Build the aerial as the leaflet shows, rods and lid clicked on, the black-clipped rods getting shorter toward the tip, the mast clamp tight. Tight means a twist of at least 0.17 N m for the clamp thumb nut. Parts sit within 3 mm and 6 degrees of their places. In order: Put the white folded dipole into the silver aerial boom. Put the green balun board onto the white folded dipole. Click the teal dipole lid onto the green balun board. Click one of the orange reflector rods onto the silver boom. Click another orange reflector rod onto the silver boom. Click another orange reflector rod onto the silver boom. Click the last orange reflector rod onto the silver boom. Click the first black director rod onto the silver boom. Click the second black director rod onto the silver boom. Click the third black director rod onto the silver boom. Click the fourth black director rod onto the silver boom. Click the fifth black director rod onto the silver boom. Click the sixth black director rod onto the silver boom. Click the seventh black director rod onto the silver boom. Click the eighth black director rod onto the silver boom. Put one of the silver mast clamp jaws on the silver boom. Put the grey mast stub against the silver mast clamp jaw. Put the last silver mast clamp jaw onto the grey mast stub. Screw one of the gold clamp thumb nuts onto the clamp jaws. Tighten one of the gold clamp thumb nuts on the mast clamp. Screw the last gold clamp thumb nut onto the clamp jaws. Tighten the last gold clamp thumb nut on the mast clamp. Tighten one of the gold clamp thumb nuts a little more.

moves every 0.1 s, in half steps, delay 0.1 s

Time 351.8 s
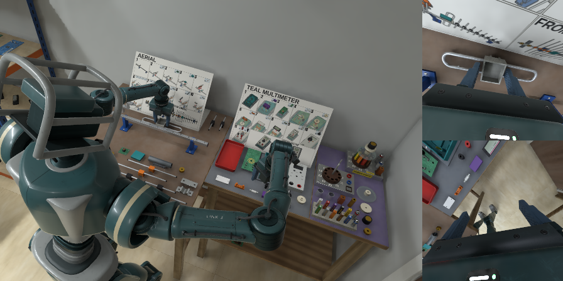C544 R578722410501600500560500420110e557662337 L470758528501600500595499469050e419689475

hold
hold
hold
L498498500
L498486500
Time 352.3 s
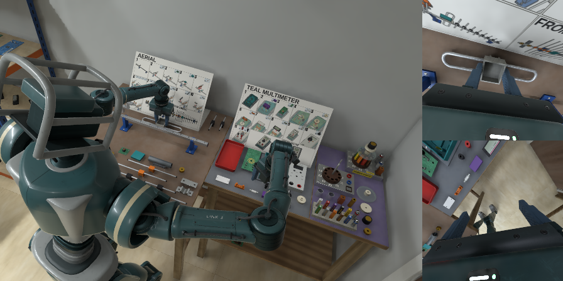C544 R578722410501600500560500420110e557662337 L470758528501600500595499469043e419689475

L498472500500504500500
L496458498500516500500e476470517
L490450499500528500500e466464520
L484444500500534500500e466464522
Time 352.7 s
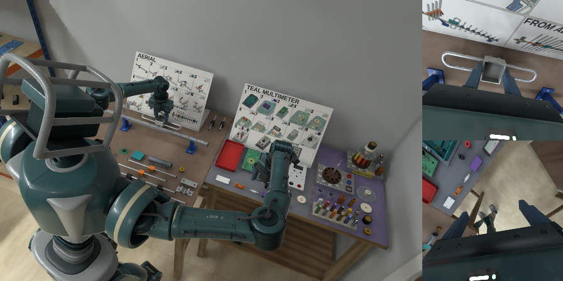C544 R578722410501600500560500420110e557662337 L469751528501600500592500461043e416686477

L480446500498536500500
L476452497498538500500
L473460493500538500500
L473466491500538500500
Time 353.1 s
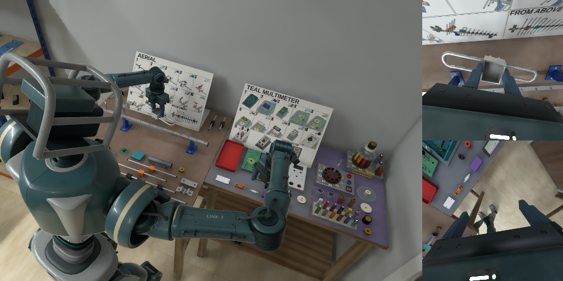C544 R578722410501600500560500420110e557662337 L464740527500600499578499437043e407679481

L475474489500538500500
L476480486498538502500
L476484484498538502500
L476488484500536500500
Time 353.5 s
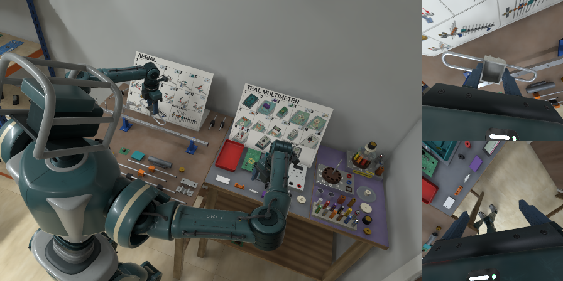C544 R578722410501600500560500420110e557662337 L459735525500600499556500417043e398675484

L476492484500536500500e464486504
L478496484498536500500
L480498484498538500500
L480500482500538500500
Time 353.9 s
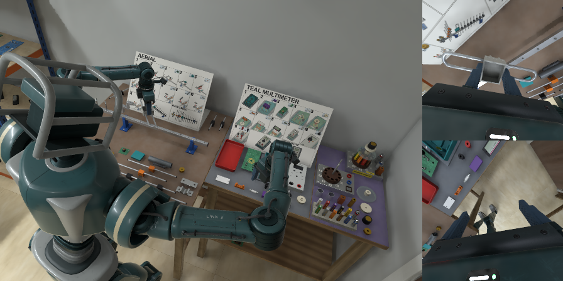C544 R578722410501600500560500420110e557662337 L454734522500600499531499405043e390673485

L480502482500536500500
L480502482500536500500
L482504482500538502500
L484504484500538502500
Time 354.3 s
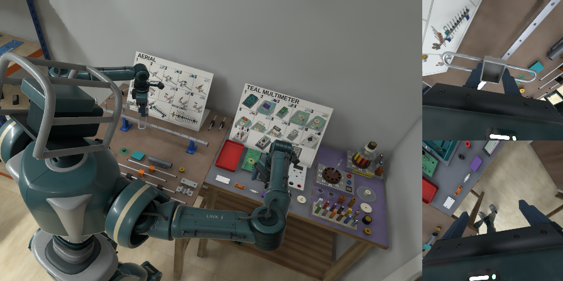C544 R578722410501600500560500420110e557662337 L449734518499600500503500400043e383673485

L487506487498538500500
L489506489498536500500
L489506493500534500500e488498499
L494510497500524500500e492498499
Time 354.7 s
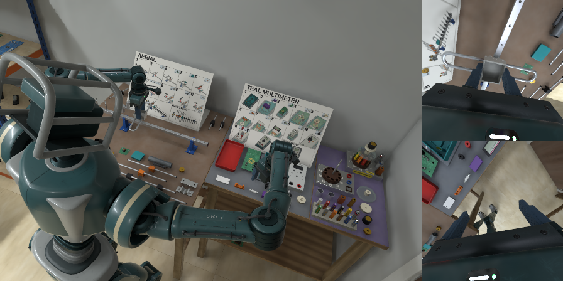C544 R578722410501600500560500420110e557662337 L446735516499600499475499403043e379674485

L498514498500512500500
hold
L500502500
hold
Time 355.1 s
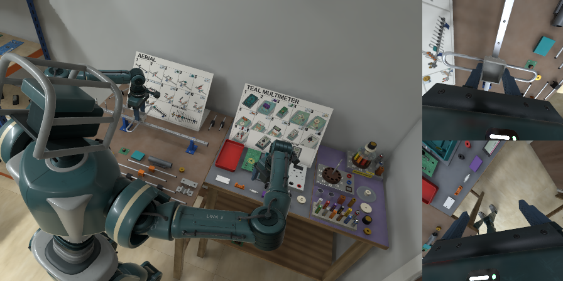C544 R578722410501600500560500420110e557662337 L446737515499600500467499406043e378675485

hold
L504504500502502498500
L506508497
L504510498
L500510498
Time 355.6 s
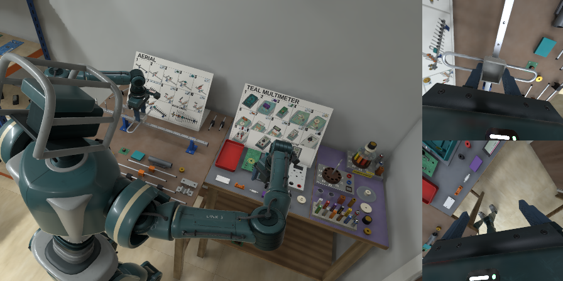C544 R578722410501600500560500420110e557662337 L446739515500600500466500406043e378675485

L500512498
L500512498
L500512500
L500510500
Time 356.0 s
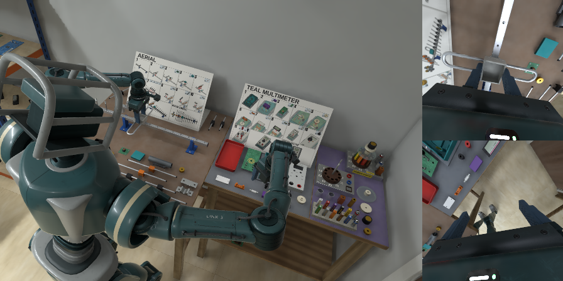C544 R578722410501600500560500420110e557662337 L446741515499600500466500406043e378676485

L500508500
L500510500
L500510500
hold
hold
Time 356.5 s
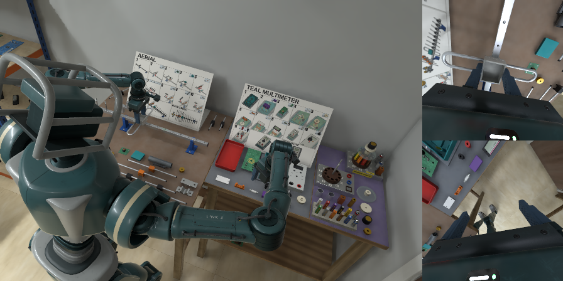C544 R578722410501600500560500420110e557662337 L446742515500600500466500406043e379677485

L500504500
L500498500502500500515
L500498500502500500509
hold
hold
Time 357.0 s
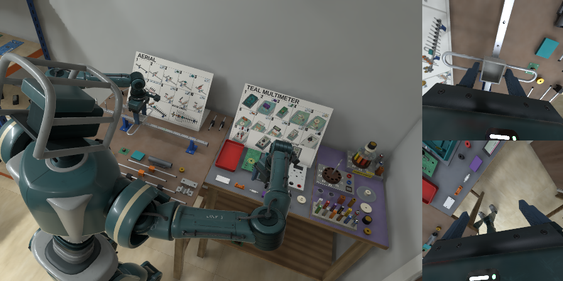C544 R578722410501600500560500420110e557662337 L446742515500600500466500406052e378677485

L500496500
L500486500
L500476498500500500496
L494472483
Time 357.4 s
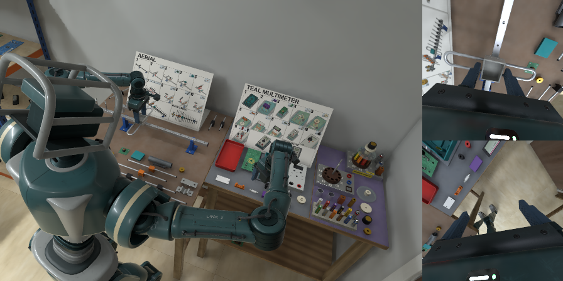C544 R578722410501600500560500420110e557662337 L446739515500600501466500406048e378676485

L486472463498500502483
L476474440e459482494
L465480419500500500482e447484492
L460492410e440492488
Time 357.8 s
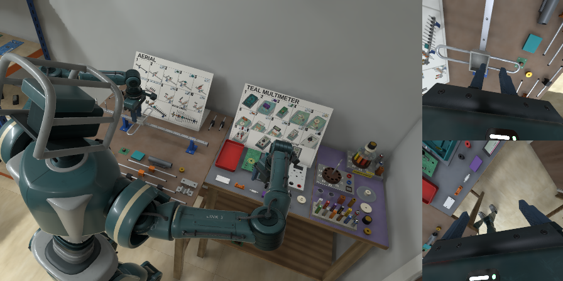C544 R578722410501600500560500420110e557662337 L443734505499600500466500406026e373673484

L460502408e448494487
L465518417e463506490
L470532429498500502500e473514493
L476550448e485520495
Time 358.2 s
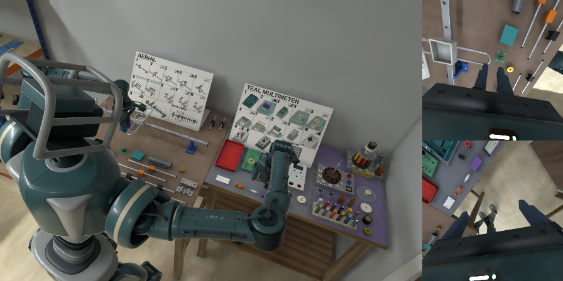C544 R578721410501600500560500420110e557662337 L435735486499600501466501406021e361672482

L485562467e492526497
L491570489e502526500
L496570504
L501556508
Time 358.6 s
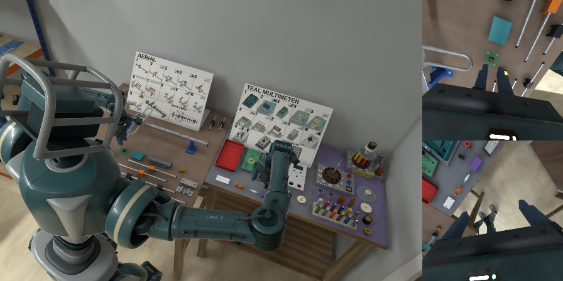C544 R578722410501600500560500420110e557662337 L431749481499600500466500406021e359677481

L500538504
L500518502
hold
hold
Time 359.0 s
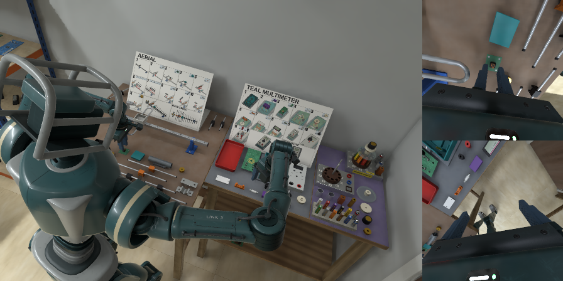C544 R578722410501600500560500420110e557662337 L432756482499600500466500406021e360681481

L502516502
L502532502500498500500
L500532500
L500522500
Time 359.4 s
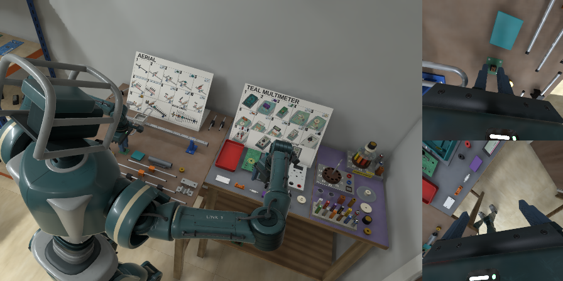C544 R578722410501600500560500420110e557662337 L432760482499600500467499406021e361682482

hold
L500504498
hold
L500500500500500500479
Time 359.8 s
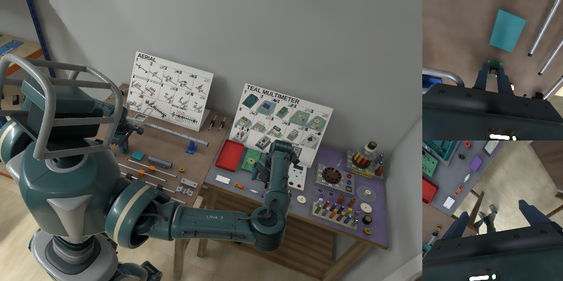C544 R578722410501600500560500420110e557662337 L432762482499600500467500406021e362684482

hold
hold
hold
L500492500
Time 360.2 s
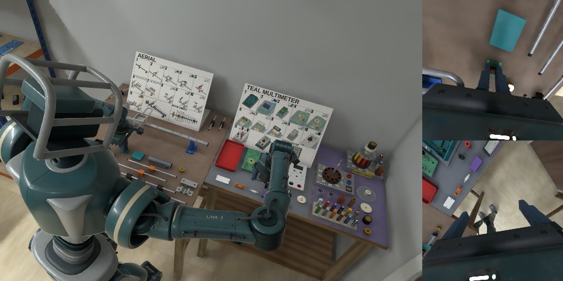C544 R578722410501600500560500420110e557662337 L432762482499600500467500406013e362684482

L500480500
L498464496
L495446488
L497428488
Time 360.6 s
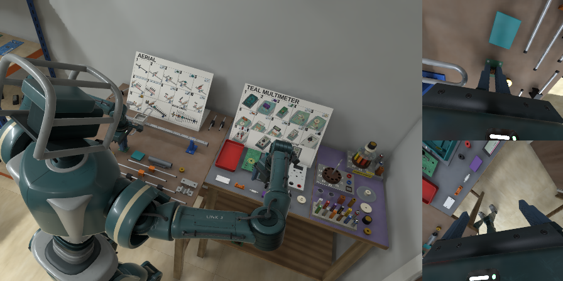C544 R578722410501600500560500420110e557662337 L432757481499600500467500406013e361682481

L503414494e496460500
L513416511
L519428532
L526446556
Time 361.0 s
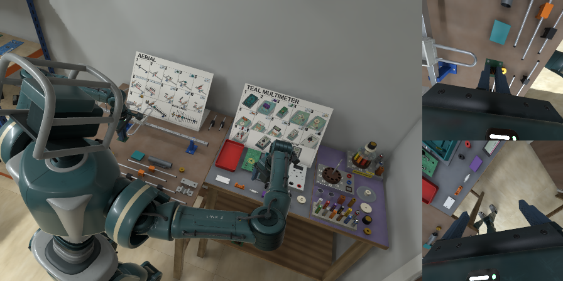C544 R578722410501600500560500420110e557662337 L433739482499600500467500406013e359675481

L534460577
L537476589
L538492593e551492511
L533504589
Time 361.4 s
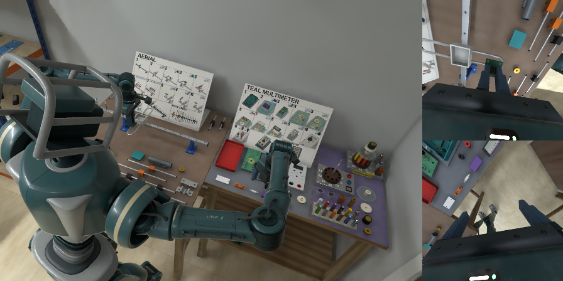C544 R578722410501600500560500420110e557662337 L440731499499600499467499406013e367672483

L529510581
L521516562
L512520535
L503516514
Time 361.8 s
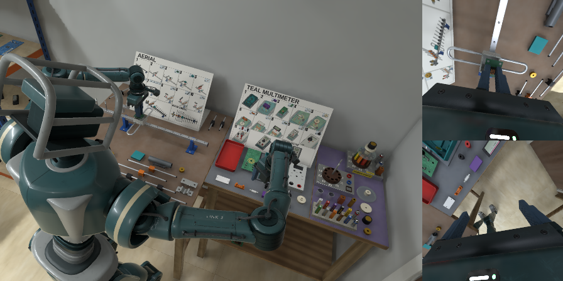C544 R578722410501600500560500420110e557662337 L446734514498600499467499406013e377673485

L500508504
L500502500500500500500
L500502500
hold
L500502500
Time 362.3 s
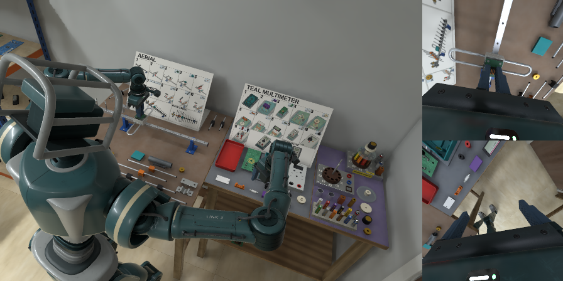C544 R578722410501600500560500420110e557662337 L446735515499600500466499406013e378674485

L500508500
L500510500
L500508500
L500506500
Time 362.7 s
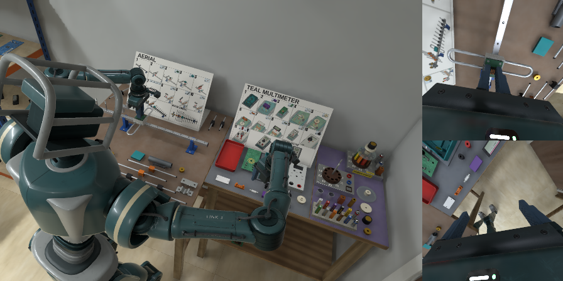C544 R578722410501600500560500420110e557662337 L446737515499600500466499406013e379674485

L500508500
L500506502
hold
L500500500
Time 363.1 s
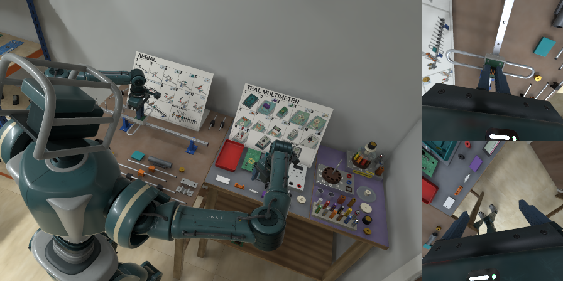C544 R578722410501600500560500420110e557662337 L446738515499600500466499406013e379675485

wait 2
L500508500
L500516500
L500516500
L500512500
L500508500
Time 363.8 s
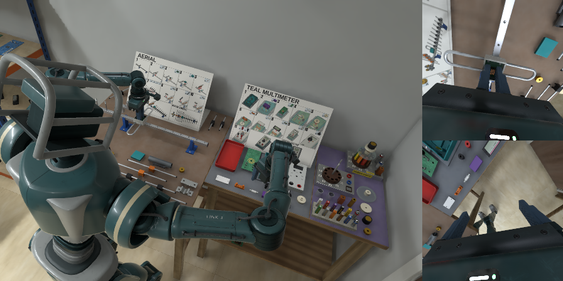C544 R578722410501600500560500420110e557662337 L446741515499600500466499406013e379676485

L500504500500500502514
L500502500500500500504
L500498502500500500500
L500486502
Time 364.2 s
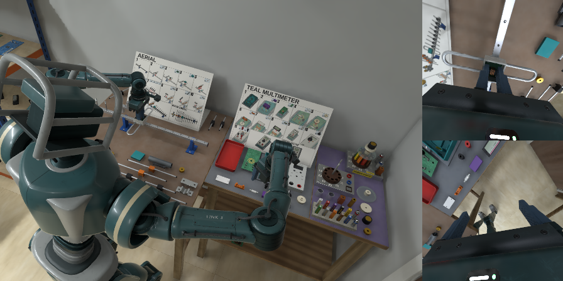C544 R578722410501600500560500420110e557662337 L446741515498600500466499406016e379677485

L500472500
L501458488
L501456470500502500531e484474498
L503474437500504500500e482480498
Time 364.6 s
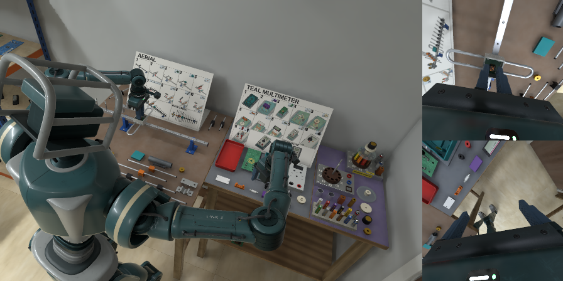C544 R578722410501600500560500420110e557662337 L446736514498600500466499406017e378675485

L508498409500504500537e482494498
L508522401500504500500e490506499
L508538405498504500500e498514500
L507556413498504500500e504522502
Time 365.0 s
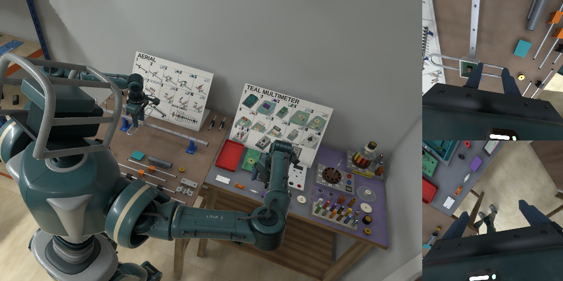C544 R578722410501600500560500420110e557662337 L448735497498600501464500407046e375672485

L508568423498504500500e508528501
L505572431500504500500e514532501
L504564445500504500500e514528501
L502550466
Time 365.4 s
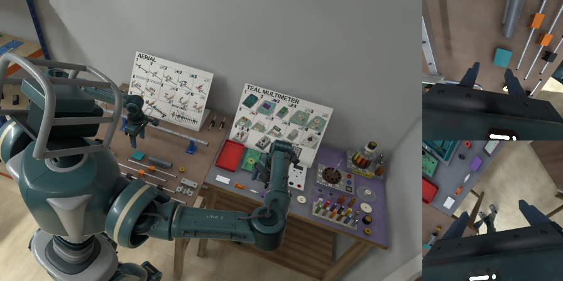C544 R578722410501600500560500420110e557662337 L449748480498600500461500408056e377678485

L500534484498502498500
L500516496
L500504500500500500500
hold
